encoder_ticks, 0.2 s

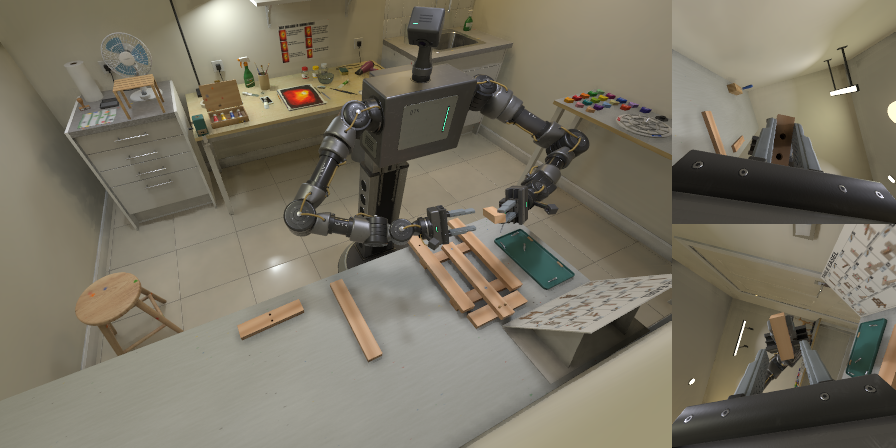R joints 50 49 -76 118 9 11 -57, 499 -63 317, 31 93 18, 48 0 -87, 44. L joints 65 41 -90 112 17 6 -51, 538 11 343, 31 -93 17, -49 0 87, 23. Torso joints 787. Base. Camera 942 -660 975, -64 24 -73, 37 93 -2
2618,2608,1178,3391,2155,2174,1404,44,2783,2514,1026,3324,2238,2116,1469,23,787,0,0,2048

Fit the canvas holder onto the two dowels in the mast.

2618,2609,1179,3392,2155,2174,1403,44,2783,2514,1026,3325,2239,2114,1469,0,787,0,0,2114
